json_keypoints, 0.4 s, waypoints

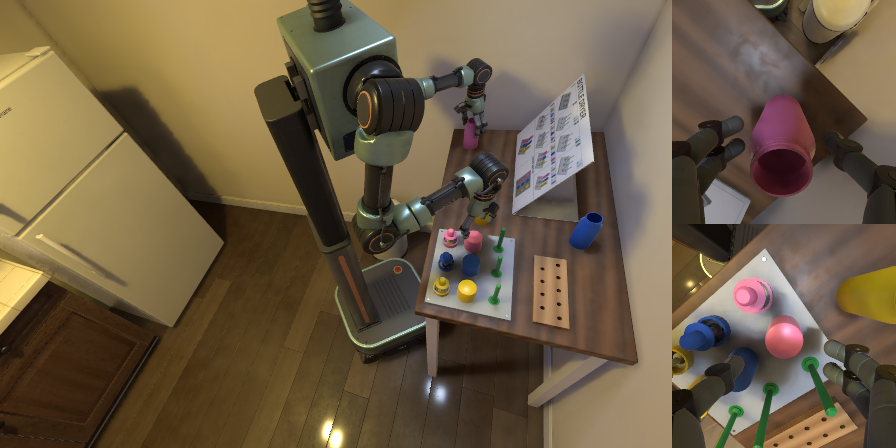R 302 -239 129, -1 2 -100, 95 30 -1, 73, tips 0 -46 145, 12 44 147, -12 44 146. L 570 200 92, 0 0 -100, 0 100 0, 73, tips 0 46 145, 12 -44 146, -12 -44 147. Base. Camera -116 -732 994, 3 64 -77, 92 -32 -23
{"right": {"points": [303.6, -241.5, 249.0, 257.4, -253.6, 129.4, 346.4, -225.2, 128.6], "thumb": [0.0, -46.0, 145.4], "index": [11.5, 44.5, 147.0], "middle": [-11.5, 44.4, 146.5]}, "left": {"points": [570.4, 199.9, 211.9, 570.1, 246.5, 92.0, 569.9, 153.5, 91.9], "thumb": [0.0, 45.7, 145.4], "index": [11.5, -44.5, 146.4], "middle": [-11.5, -44.4, 146.7]}, "base": [0.0, 0.0, 0.000]}

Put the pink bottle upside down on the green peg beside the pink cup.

{"right": {"points": [303.6, -241.5, 248.9, 257.3, -253.6, 129.3, 346.5, -225.1, 128.6], "thumb": [0.0, -46.3, 145.4], "index": [11.5, 44.9, 147.0], "middle": [-11.5, 44.8, 146.5]}, "left": {"points": [570.4, 200.3, 211.9, 570.1, 241.1, 91.9, 569.9, 159.7, 91.9], "thumb": [0.0, 39.1, 145.4], "index": [11.5, -38.0, 146.4], "middle": [-11.5, -38.1, 146.7]}, "base": [0.0, 0.1, 0.000]}
